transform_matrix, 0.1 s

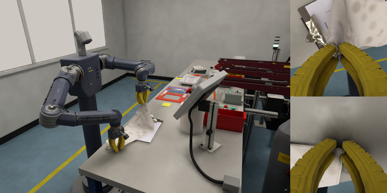R 466 -399 865, 0 1 -100, -50 -87 0, 10. L 533 -79 1056, 0 0 -100, -33 -94 0, 2. Camera 973 -1339 1661, -29 88 -38, 95 31 -3
right matrix: 0.865 -0.501 0.000 0.466 -0.501 -0.865 0.006 -0.399 -0.003 -0.005 -1.000 0.865; gripper: 0.010
left matrix: 0.943 -0.333 0.001 0.533 -0.333 -0.943 0.002 -0.079 0.000 -0.002 -1.000 1.056; gripper: 0.002

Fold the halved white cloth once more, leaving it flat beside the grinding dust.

right matrix: 0.865 -0.501 0.000 0.466 -0.501 -0.865 0.004 -0.399 -0.002 -0.004 -1.000 0.864; gripper: 0.000
left gripper: 0.000
